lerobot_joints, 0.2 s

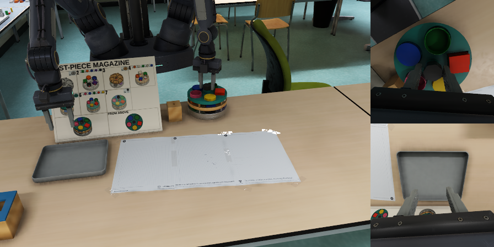R joints 7 48 -9 78 -16 51 -4, 553 -320 172, 0 0 -100, 1 -100 0, 55. L joints -20 43 -39 135 43 8 93, 304 244 119, 0 0 -100, 57 82 0, 41. Torso joints 581. Base. Camera 1516 -111 722, -83 17 -53, 22 97 -3
{"right_j1.pos": 6.9, "right_j2.pos": 48.1, "right_j3.pos": -9.5, "right_j4.pos": 78.0, "right_j5.pos": -15.9, "right_j6.pos": 50.8, "right_j7.pos": -3.9, "right_grip.pos": 50, "left_j1.pos": -20.3, "left_j2.pos": 43.0, "left_j3.pos": -38.6, "left_j4.pos": 134.7, "left_j5.pos": 43.1, "left_j6.pos": 8.1, "left_j7.pos": 93.2, "left_grip.pos": 37, "t1.pos": 580.9, "forward.pos": 0.0, "left.pos": 0.0, "turn_left.pos": 0.0}

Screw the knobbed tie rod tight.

{"right_j1.pos": 6.9, "right_j2.pos": 48.1, "right_j3.pos": -9.5, "right_j4.pos": 78.0, "right_j5.pos": -15.9, "right_j6.pos": 50.8, "right_j7.pos": -3.9, "right_grip.pos": 50, "left_j1.pos": -20.3, "left_j2.pos": 43.1, "left_j3.pos": -38.6, "left_j4.pos": 134.7, "left_j5.pos": 43.1, "left_j6.pos": 8.1, "left_j7.pos": 93.3, "left_grip.pos": 34, "t1.pos": 580.9, "forward.pos": 0.0, "left.pos": 0.0, "turn_left.pos": 0.0}
